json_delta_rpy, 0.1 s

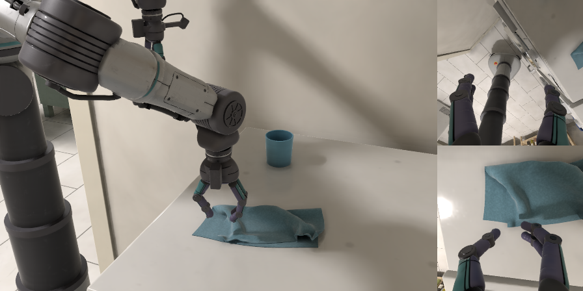R 285 -348 48, 1 2 -100, 88 -48 0, 25, tips 0 -18 95, 8 19 96, -8 19 96. L 271 -52 195, 0 0 -100, 0 -100 0, 83, tips 0 50 96, 8 -49 97, -8 -49 97. Camera 83 -927 456, 30 85 -43, 94 -35 -4

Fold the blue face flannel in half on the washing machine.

{"right": {"position": {"x": -0.3, "y": -0.4, "z": -1.6}, "rotation": {"roll": -0.1, "pitch": 0.1, "yaw": 0.0}, "grip": 0.27, "thumb": {"thumb_x": 0.0, "thumb_y": 3.1, "thumb_z": -0.7}, "index": {"index_x": 0.0, "index_y": -2.0, "index_z": -0.2}, "middle": {"middle_x": 0.0, "middle_y": -2.0, "middle_z": -0.2}}}
